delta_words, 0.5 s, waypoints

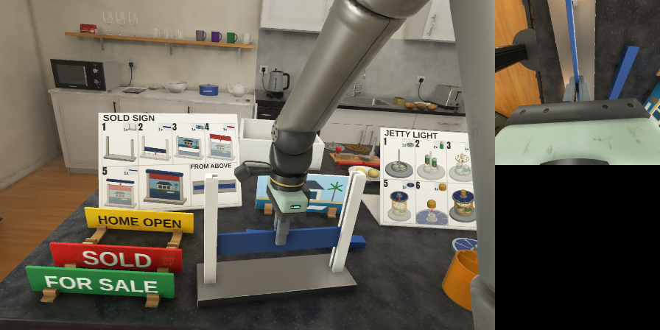R 90 361 475, 0 100 0, -17 0 98, 5. Camera 483, 3 40 92, 100 -6 0

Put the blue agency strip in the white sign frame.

R down 64 tipaway 0 close 5
